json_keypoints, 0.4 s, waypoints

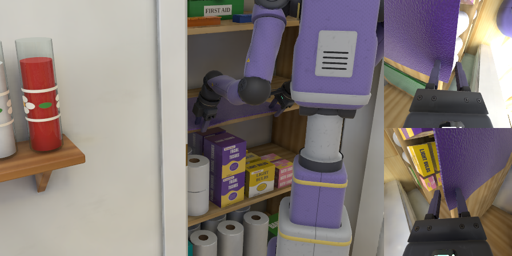R 377 144 884, 43 44 -79, 56 56 62, 29. L 141 375 888, 28 28 -92, -65 -65 -40, 29. Camera -1143 121 1357, 92 20 -34, 22 -98 0
{"right": {"points": [325.2, 90.7, 978.3, 363.5, 129.9, 868.7, 390.9, 157.4, 899.1]}, "left": {"points": [107.8, 340.8, 998.5, 125.1, 358.8, 878.6, 156.9, 390.6, 898.0]}}

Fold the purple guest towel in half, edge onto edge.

{"right": {"points": [329.1, 94.1, 986.9, 372.3, 137.5, 882.6, 389.0, 154.4, 900.9]}, "left": {"points": [114.0, 349.7, 1003.6, 138.0, 373.1, 887.4, 157.1, 392.4, 899.0]}}
